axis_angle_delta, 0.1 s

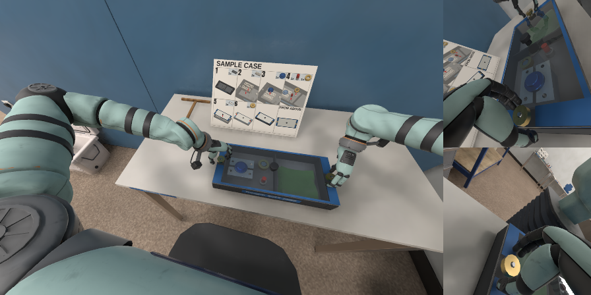R 417 -284 922, 0 1 -100, -97 25 0, 46, tips 12 10 104, 18 69 105, 3 69 105. L 398 107 922, -1 0 -100, -62 78 1, 45, tips 13 -10 105, 18 -68 105, 4 -68 105. Base. Head 14 49. Camera 114 19 1400, 57 16 -80, 25 -97 -2

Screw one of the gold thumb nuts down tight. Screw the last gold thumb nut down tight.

right position: 0.0 0.0 0.1; rotation: -0.05 -0.01 1.00 19.5; gripper: 4.6; thumb: 0.0 0.0 0.0; index: 0.0 0.0 0.0; middle: 0.0 0.0 0.0
left position: 0.1 0.0 0.1; rotation: 0.00 -0.02 1.00 18.3; gripper: 4.5; thumb: 0.0 0.0 0.0; index: 0.0 0.0 0.0; middle: 0.0 0.0 0.0
base: 0.0 0.0 0.0
